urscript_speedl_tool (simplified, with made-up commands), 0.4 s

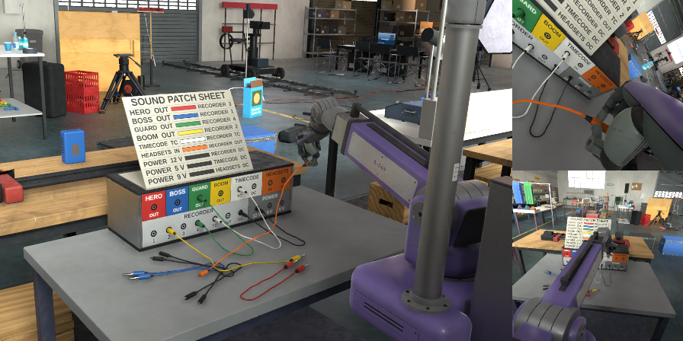R 187 473 1699, 20 98 10, -43 -1 90, 0, tips 18 37 104, 19 57 103, 7 33 70, -8 29 64, -17 31 57. Base. Camera 751, 1 28 96, 100 -4 0

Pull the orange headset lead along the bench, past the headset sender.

speedl(in_tool([0.076, 0.000, -0.123, 0.01, -0.12, -0.04]), a=5)
rq_move(255)
set_thumb([0.000, 0.000, 0.000])
set_index([0.000, 0.000, 0.000])
set_middle([0.000, 0.000, 0.000])
set_ring([0.000, 0.000, 0.000])
set_little([0.000, 0.000, 0.000])
set_base([0.000, 0.000, 0.000])
